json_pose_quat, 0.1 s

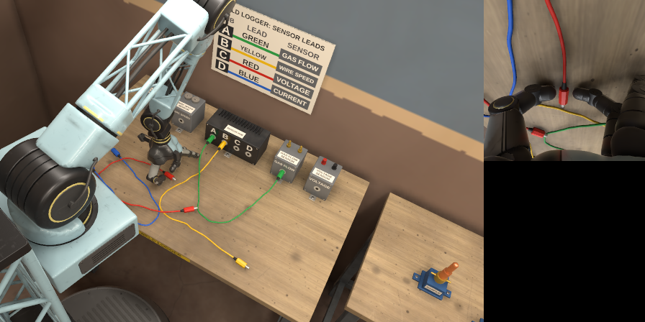R 492 151 4, 3 -12 -99, 99 14 1, 28, tips 0 -26 158, 30 123 159, 0 25 160, -30 125 157. Base. Camera -102 -538 1227, 53 35 -77, 67 -73 13
{"arm": {"position": [0.492, 0.151, 0.004], "rotation": [0.052, 0.657, 0.752, -0.037], "gripper": 0.028, "thumb": [0.000, -0.026, 0.158], "index": [0.030, 0.123, 0.159], "middle": [0.000, 0.025, 0.160], "ring": [-0.030, 0.125, 0.157]}, "base": [0.000, 0.000, 0.000]}

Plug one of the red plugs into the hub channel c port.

{"arm": {"gripper": 0.018, "thumb": [0.000, -0.021, 0.158], "index": [0.030, 0.125, 0.157], "middle": [0.000, 0.020, 0.160], "ring": [-0.030, 0.124, 0.156]}}
